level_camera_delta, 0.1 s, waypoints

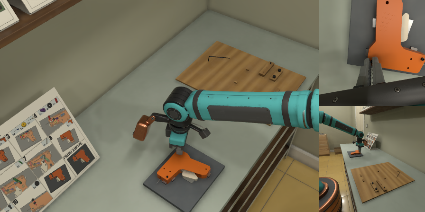R 34 1007 746, 0 100 -1, -24 -1 -97, 5. Camera 1060, -3 73 69, 100 4 0

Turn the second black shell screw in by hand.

R501501500500620500501
